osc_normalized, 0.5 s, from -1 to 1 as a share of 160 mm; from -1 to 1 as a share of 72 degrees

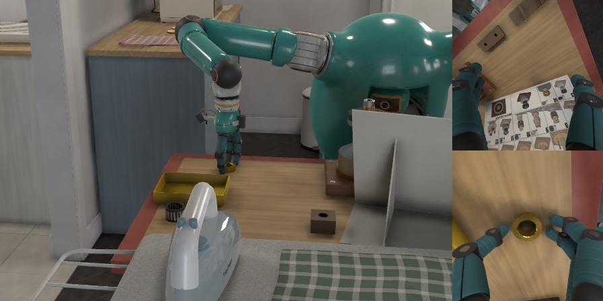R 302 -470 17, 0 0 -100, -93 36 0, 57, tips 0 -37 146, 12 40 147, -12 35 147. L 479 151 223, 0 0 -100, 75 67 0, 126, tips 0 75 145, 12 -74 147, -12 -74 147. Camera 1777 -532 610, -93 4 -35, 4 100 0

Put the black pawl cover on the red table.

[-0.003, 0.007, 0.346, 0.000, 0.000, 0.000, -0.72, 0.000, -0.160, 0.000, 0.000, 0.146, 0.004, 0.000, 0.177, 0.002, 0.000, 0.000, 0.000, 0.000, 0.000, 0.000, -1.00, 0.000, 0.000, 0.000, 0.000, 0.000, 0.000, 0.000, 0.000, 0.000]
